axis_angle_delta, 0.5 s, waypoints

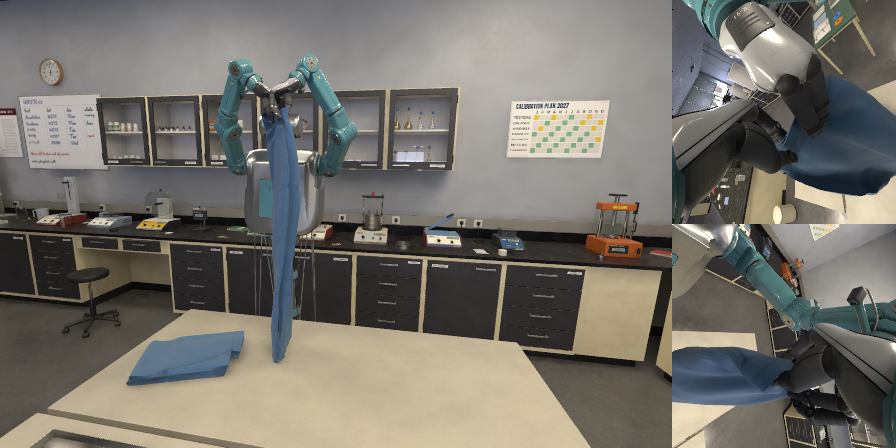R 412 106 953, 32 27 -91, -55 83 5, 1, tips 15 36 125, 22 52 126, 5 54 127. L 461 142 957, 22 10 -97, -54 84 -4, 2, tips 14 -33 124, 23 -49 125, 8 -51 127. Base. Camera 1595 531 778, -97 -16 -18, -16 99 1

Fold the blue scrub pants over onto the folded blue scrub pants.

right position: -0.5 1.7 0.3; rotation: 0.26 -0.95 0.19 2.0; gripper: 0.0; thumb: 0.4 3.3 -1.5; index: -0.3 -2.1 -1.0; middle: 0.0 -1.3 -0.7
left position: -0.5 2.1 0.1; rotation: 0.62 -0.60 0.49 1.7; gripper: 0.0; thumb: 0.5 -2.9 -1.2; index: -0.4 2.0 -1.0; middle: -0.3 1.2 -0.7
base: 0.0 0.0 0.0
